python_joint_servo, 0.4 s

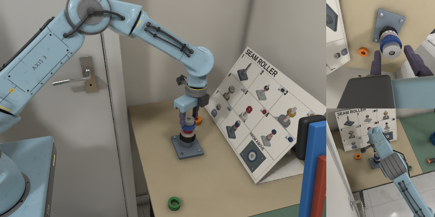R joints -28 51 -27 80 7 64 41, 651 133 135, 0 0 -100, -89 -46 0, 48. Torso joints 541. Base. Camera 384 -504 668, 20 78 -60, 97 -24 0
arm.servo_j([-0.486, 0.882, -0.465, 1.401, 0.128, 1.123, 0.712])
arm.gripper.move(0.048)
torso.move(0.541)
base.move(0.000, 0.000, 0.000)

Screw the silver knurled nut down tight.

arm.servo_j([-0.429, 0.843, -0.322, 1.434, 0.015, 1.063, 0.325])
